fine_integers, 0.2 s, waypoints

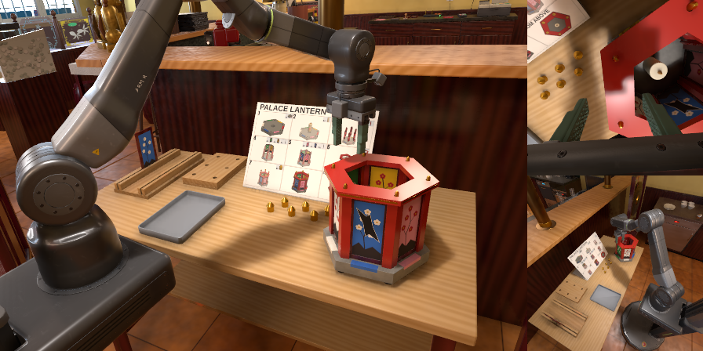R 593 -330 266, 0 0 -100, -38 -93 0, 66. Base. Camera -223 -630 610, 74 51 -44, 54 -84 -7
59292,-32976,26621,-30784,6072,-40,6620,0,0,0

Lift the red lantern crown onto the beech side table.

58818,-33535,26422,-30816,6321,-71,6620,2,13,-1
